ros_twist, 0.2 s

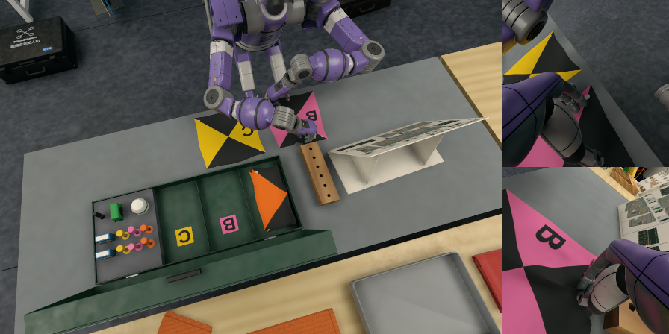R 564 3 15, 0 1 -100, 7 100 1, 1, tips 16 42 122, 21 56 124, 4 59 125, -13 54 122. L 378 -48 22, 1 17 -99, 6 98 17, 73, tips 15 -3 124, 21 -92 125, 4 -91 125, -12 -91 122. Base. Camera 1042 -327 1022, -37 8 -93, 26 96 -2

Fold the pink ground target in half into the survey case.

right_twist: {linear: {x: 0.000, y: 0.000, z: 0.000}, angular: {x: 0.00, y: 0.00, z: 0.00}}
right_gripper: {position: 0.000}
right_thumb: {thumb_x: 0.000, thumb_y: 0.000, thumb_z: 0.000}
right_index: {index_x: 0.000, index_y: 0.000, index_z: 0.000}
right_middle: {middle_x: 0.000, middle_y: 0.000, middle_z: 0.000}
right_ring: {ring_x: 0.000, ring_y: 0.000, ring_z: 0.000}
left_twist: {linear: {x: 0.001, y: -0.007, z: -0.005}, angular: {x: 0.00, y: 0.00, z: 0.00}}
left_gripper: {position: 0.076}
left_thumb: {thumb_x: 0.000, thumb_y: 0.000, thumb_z: 0.000}
left_index: {index_x: -0.001, index_y: 0.010, index_z: 0.002}
left_middle: {middle_x: 0.000, middle_y: 0.000, middle_z: 0.000}
left_ring: {ring_x: 0.000, ring_y: 0.000, ring_z: 0.000}
cmd_vel: {linear: {x: 0.000, y: 0.000}, angular: {z: 0.00}}
